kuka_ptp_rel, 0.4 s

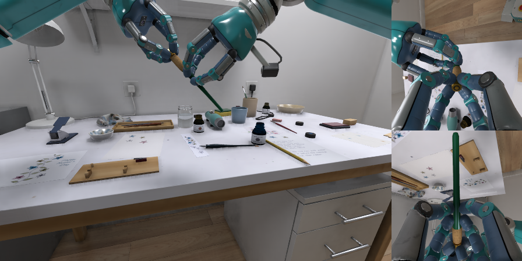R joints 76 30 -42 95 -96 70 126, 500 48 951, 12 73 -68, -62 59 52, 13, tips 0 -12 122, 12 0 122, 0 14 122, -13 0 123. L joints 74 41 -27 85 -76 94 -153, 506 97 995, -10 -69 -72, -86 42 -29, 8, tips 0 10 122, 10 0 121, 0 -11 122, -11 0 122. Torso joints 307. Base. Head 6 17. Camera 172 10 941, 95 10 -29, 11 -99 0

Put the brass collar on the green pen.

R: GRIP(0.6)
R: SET_middle({middle_x -1.0, middle_y 1.0, middle_z -0.1})
L: SET_thumb({thumb_x 0.0, thumb_y 13.0, thumb_z 7.5})
L: SET_index({index_x 16.1, index_y 2.0, index_z 9.1})
L: SET_middle({middle_x 2.0, middle_y -18.1, middle_z 10.1})
L: SET_ring({ring_x -17.1, ring_y 2.0, ring_z 10.0})
